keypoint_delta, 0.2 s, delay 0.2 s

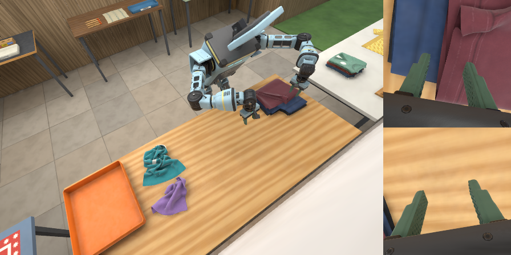R 297 922 671, 18 98 -1, -84 15 -52, 55. L 681 982 944, 0 100 0, -58 0 81, 44. Base. Camera 1874, -7 82 56, 100 8 0

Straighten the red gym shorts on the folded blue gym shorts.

R500500500 L498528503499499500501499502 B500500500
